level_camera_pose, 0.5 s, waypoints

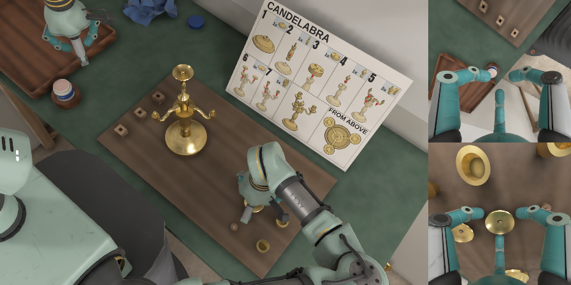R 132 986 352, 0 100 0, -100 0 -5, 62, tips 0 -38 139, 34 19 139, -34 20 139. L -289 740 629, 0 100 0, 41 0 -91, 35, tips 0 25 132, 22 -12 132, -22 -12 132. Base. Camera 1011, 3 88 47, 100 -3 0
R533747338500600500400500495062t500500500i500500500m500500500 L428685407500600500541500409035t500500500i500500500m500500500 B500500500

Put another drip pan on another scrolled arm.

R533746338500600500400500495042t500511493i491495494m509495494 L428685407500600500541500409034t500500499i500500499
